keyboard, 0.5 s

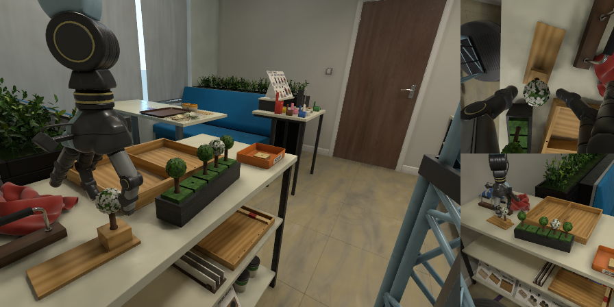R -233 249 413, 0 100 0, -89 0 46, 75, tips 0 -51 176, 30 125 157, 0 48 178, -30 124 158. Camera 364, 1 34 94, 100 -4 0

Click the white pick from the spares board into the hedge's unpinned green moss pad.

> x30 thumb 0 16 0 middle 0 -15 0
